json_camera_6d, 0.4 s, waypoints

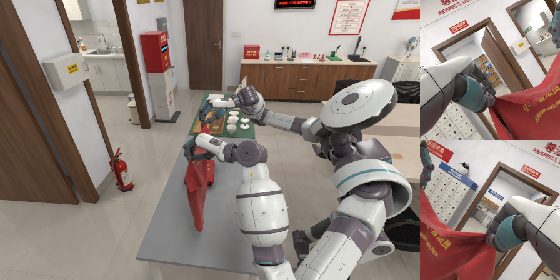R -24 -88 1067, -59 73 33, -78 -41 -48, 0, tips 19 55 151, 26 69 154, 5 66 152. L -62 63 832, -54 50 68, 71 71 4, 0, tips 22 -54 151, 31 -70 153, 6 -67 152. Base. Camera 1075, -2 -83 -55
{"right": {"position": [-0.024, -0.088, 1.067], "rotation": [0.213, 0.539, -0.815, -0.776, -0.413, -0.476], "gripper": 0.000, "thumb": [0.019, 0.055, 0.151], "index": [0.026, 0.069, 0.154], "middle": [0.005, 0.066, 0.152]}, "left": {"position": [-0.062, 0.063, 0.832], "rotation": [0.457, -0.500, 0.735, 0.707, 0.706, 0.041], "gripper": 0.000, "thumb": [0.022, -0.054, 0.151], "index": [0.031, -0.070, 0.153], "middle": [0.006, -0.067, 0.152]}, "base": [0.000, 0.000, 0.000]}

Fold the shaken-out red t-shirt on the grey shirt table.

{"right": {"position": [-0.025, -0.111, 1.065], "rotation": [0.192, 0.533, -0.824, -0.847, -0.333, -0.414], "gripper": 0.000, "thumb": [0.025, 0.081, 0.139], "index": [0.029, 0.046, 0.145], "middle": [0.006, 0.060, 0.149]}, "left": {"position": [-0.063, 0.054, 0.815], "rotation": [0.432, -0.508, 0.745, 0.781, 0.625, -0.027], "gripper": 0.000, "thumb": [0.026, -0.080, 0.138], "index": [0.029, -0.052, 0.145], "middle": [0.006, -0.061, 0.149]}, "base": [0.000, 0.000, 0.000]}
